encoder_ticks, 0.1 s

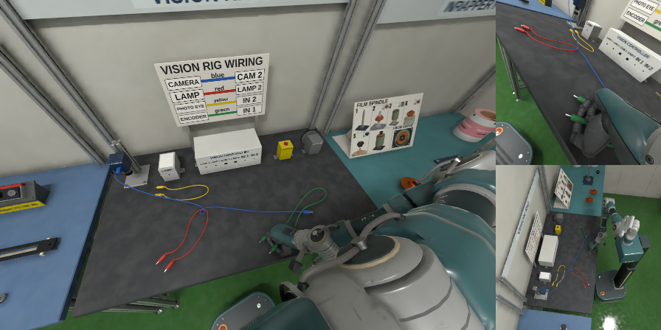R joints 23 83 -96 127 -35 -29 112, 240 -211 -5, -6 22 -97, 97 25 0, 2, tips 18 34 106, 18 58 107, 6 44 72, -10 40 64, -21 39 58. Torso joints 824. Base. Camera 119 -41 691, 57 -30 -77, -47 -88 0
2312,2989,957,3493,1645,1713,3327,2,18,34,106,18,58,107,6,44,72,-10,40,64,-21,39,58,824,0,0,2048

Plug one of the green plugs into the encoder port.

2314,2990,958,3496,1650,1713,3323,0,18,36,105,19,56,106,6,43,69,-10,40,61,-21,39,56,824,0,0,2048
